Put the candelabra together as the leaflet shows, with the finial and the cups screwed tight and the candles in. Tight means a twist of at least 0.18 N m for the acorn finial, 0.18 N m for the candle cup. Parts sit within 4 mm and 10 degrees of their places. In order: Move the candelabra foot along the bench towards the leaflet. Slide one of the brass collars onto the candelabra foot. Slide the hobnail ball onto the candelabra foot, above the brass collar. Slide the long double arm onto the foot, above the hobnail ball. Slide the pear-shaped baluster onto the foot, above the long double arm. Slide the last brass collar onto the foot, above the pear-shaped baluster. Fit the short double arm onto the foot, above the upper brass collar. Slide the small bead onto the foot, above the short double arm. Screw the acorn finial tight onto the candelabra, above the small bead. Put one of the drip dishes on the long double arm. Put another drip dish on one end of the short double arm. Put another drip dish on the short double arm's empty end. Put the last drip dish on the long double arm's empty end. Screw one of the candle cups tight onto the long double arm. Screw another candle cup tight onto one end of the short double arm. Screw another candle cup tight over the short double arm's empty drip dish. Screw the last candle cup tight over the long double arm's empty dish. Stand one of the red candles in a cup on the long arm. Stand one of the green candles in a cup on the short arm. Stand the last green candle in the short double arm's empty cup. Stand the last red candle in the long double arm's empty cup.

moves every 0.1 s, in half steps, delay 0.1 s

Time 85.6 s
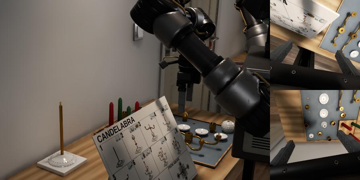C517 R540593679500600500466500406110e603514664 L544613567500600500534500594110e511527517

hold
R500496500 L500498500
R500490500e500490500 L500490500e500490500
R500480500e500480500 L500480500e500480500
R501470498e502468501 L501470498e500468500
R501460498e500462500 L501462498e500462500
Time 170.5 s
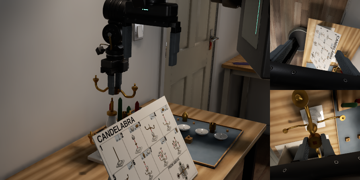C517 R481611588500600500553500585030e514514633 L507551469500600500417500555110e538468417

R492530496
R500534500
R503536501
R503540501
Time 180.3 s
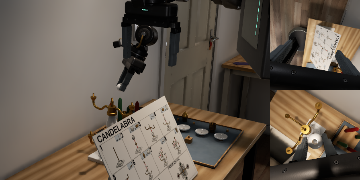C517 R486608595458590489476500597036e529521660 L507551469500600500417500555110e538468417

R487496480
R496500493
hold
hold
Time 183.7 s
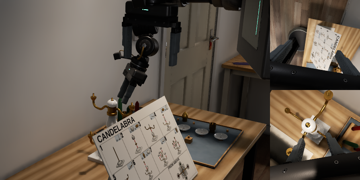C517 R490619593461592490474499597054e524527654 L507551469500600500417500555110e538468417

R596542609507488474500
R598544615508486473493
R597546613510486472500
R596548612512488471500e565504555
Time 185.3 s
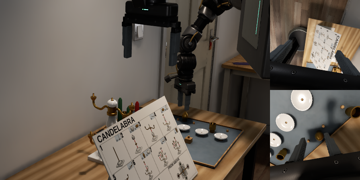C517 R559656678500600500457500590047e589535694 L507551469500600500417500555110e538468417

R509510511
R501502502
hold
hold
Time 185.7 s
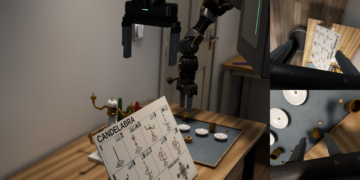C517 R561658680500600500457500590047e590535695 L507551469500600500417500555110e538468417

R501520502
R501542502
R504552502
R504546502
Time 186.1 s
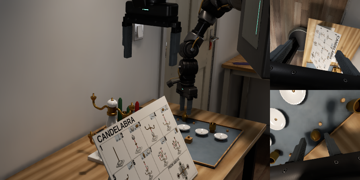C517 R561664680500600500457500590047e588538694 L507551469500600500417500555110e538468417

R503534501
R500526500
R500514500
hold
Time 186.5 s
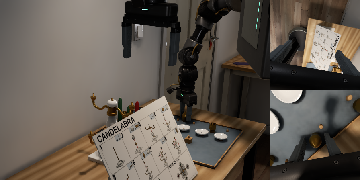C517 R561670680500600500457500590047e584543692 L507551469500600500417500555110e538468417

R500500500
R501500502500500500470
hold
hold
hold
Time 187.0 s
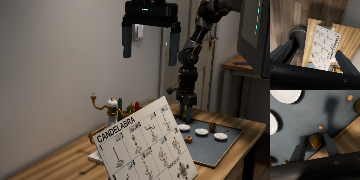C517 R561671681500600500457500590037e584543692 L507551469500600500417500555110e538468417

hold
hold
R502496499
R502480499
R502460499
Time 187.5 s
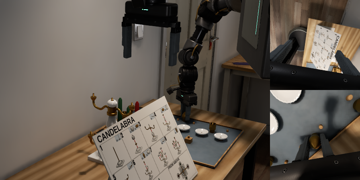C517 R562670681500600500457500590027e584543692 L507551469500600500417501555110e538468417

R499448498
R500448500
R497466499
hold
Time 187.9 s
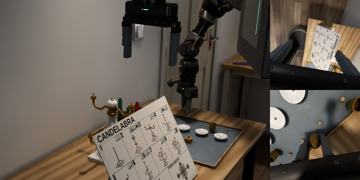C517 R562661681500600500457500590027e589537694 L507551469500600500417500555110e538468417

hold
hold
hold
hold
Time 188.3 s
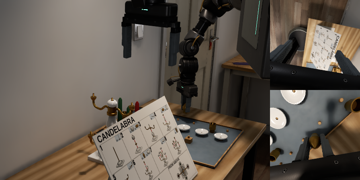C517 R561660681500600500457500590027e590537694 L507551469500600500417501555110e538468417

R503498501
hold
hold
hold
R491486487500494500500
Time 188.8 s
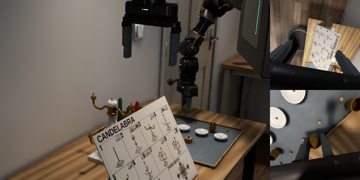C517 R561660681500600500457500590027e590536694 L507551469500600500417500555110e538468417

R478472471500488500500
R454456449500478500500
R435448428500468500500
R421442413500456500500
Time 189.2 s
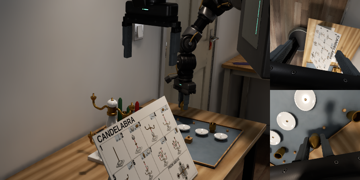C517 R556654674500600500448500585027e589535694 L507551469500600500417500555110e538468417

R416438407500448500500
R415438405500442500500
R414440403500440500500
R412440400500436500500
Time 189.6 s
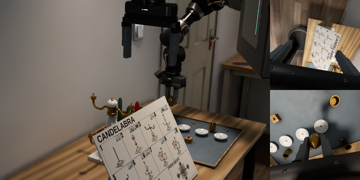C517 R539642655499600500421500561027e576535691 L507551469500600499417501555110e538468417

R414440396502434499500
R415440398502434499500
R417440399501434497500e388474433
R415440400499434498500e393464425
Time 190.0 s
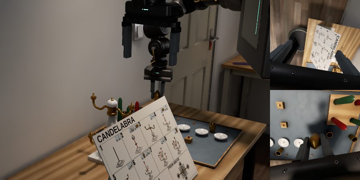C517 R522630635500600500402500520027e554533682 L507551469500600499417501555110e538468417

R415444400500436500500
R415446400500438500500
R412446400500440500500e413456404
R409446399500444500500e417440397
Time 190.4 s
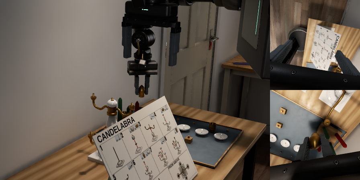C517 R505619615500600500403500476027e534526666 L507551469500600499417500555110e538468417

R410448401498450501500e430446395
R419452407498458501500e443448396
R429460415499466503500e455450403
R447472439501480502500
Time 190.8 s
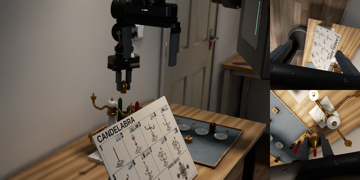C517 R488609596500600500416500445027e519516645 L507551469500600500417501555110e538468417

R466488460
R482496483
hold
hold
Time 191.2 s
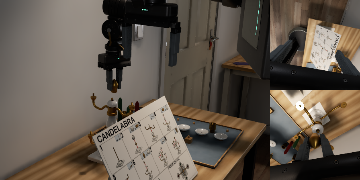C517 R481607589500600500420500441027e514511633 L507551469500600500417500555110e538468417

hold
hold
R496504491
R492512484
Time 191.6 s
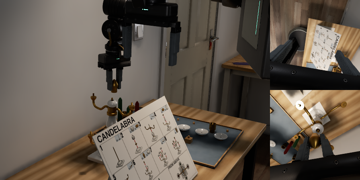C517 R482607589500600500419500441027e514512633 L507551469500600500417500555110e538468417

R491518487
R496518493
R499512498
hold
